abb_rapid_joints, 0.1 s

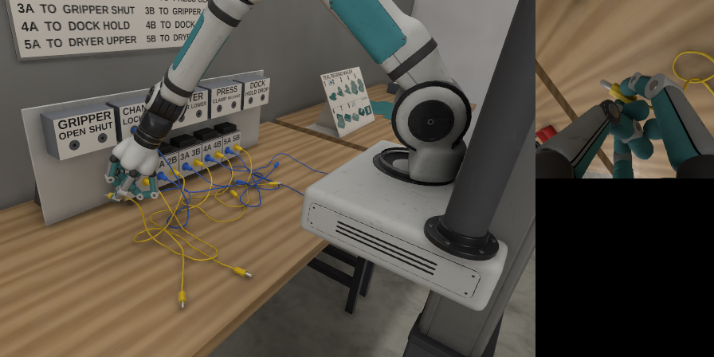R joints -18 40 106 -122 -15 -35, 630 249 138, 33 34 -88, -94 7 -32, 29, tips 0 29 98, 9 -7 145, 16 22 108, -10 7 145, 14 5 119. Torso joints 784. Base. Camera -81 675 593, 51 -74 -45, -80 -60 9
MoveAbsJ [-18.4,40.1,106.4,-121.9,-15.1,-35.2], vmax, fine, tool0;
g_MoveTo 29.3;
Set_thumb [0.0,28.6,98.4];
Set_index [9.4,-7.1,145.0];
Set_middle [15.7,22.1,108.1];
Set_ring [-10.0,7.2,145.2];
Set_little [14.2,4.7,118.7];
Set_torso [784.1];
Set_base [0.0,0.0,0.0];

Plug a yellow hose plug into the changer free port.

MoveAbsJ [-15.3,33.4,114.1,-122.3,-15.7,-31.1], vmax, fine, tool0;
g_MoveTo 14.3;
Set_thumb [0.0,27.9,100.4];
Set_index [-7.1,2.6,132.9];
Set_middle [15.6,22.2,108.2];
Set_ring [4.8,-4.9,133.2];
Set_little [15.6,5.4,116.4];
